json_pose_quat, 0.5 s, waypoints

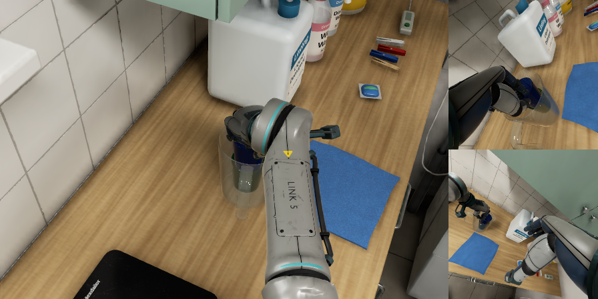R 479 -137 431, 0 0 -100, 99 12 0, 93, tips 15 -10 122, 21 103 119, 4 105 123, -13 105 119, -28 101 98. L 646 68 136, 8 -9 -99, -87 49 -12, 1, tips 15 -40 122, 23 -55 121, 6 -56 123, -8 -28 65, -17 -31 56. Camera 285 568 812, 44 -50 -74, -73 -68 3
{"right": {"position": [0.479, -0.137, 0.431], "rotation": [0.000, 0.664, 0.748, 0.000], "gripper": 0.093, "thumb": [0.015, -0.010, 0.122], "index": [0.021, 0.103, 0.119], "middle": [0.004, 0.105, 0.123], "ring": [-0.013, 0.105, 0.119], "little": [-0.028, 0.101, 0.098]}, "left": {"position": [0.646, 0.068, 0.136], "rotation": [0.013, -0.503, 0.862, -0.060], "gripper": 0.001, "thumb": [0.015, -0.040, 0.122], "index": [0.023, -0.055, 0.121], "middle": [0.006, -0.056, 0.123], "ring": [-0.008, -0.028, 0.065], "little": [-0.017, -0.031, 0.056]}}

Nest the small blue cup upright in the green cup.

{"right": {"position": [0.479, -0.138, 0.431]}, "left": {"position": [0.648, 0.068, 0.123], "rotation": [-0.004, -0.504, 0.863, -0.010], "gripper": 0.000, "thumb": [0.016, -0.048, 0.118], "index": [0.023, -0.052, 0.120], "middle": [0.006, -0.051, 0.121], "ring": [-0.008, -0.028, 0.063], "little": [-0.017, -0.031, 0.058]}}
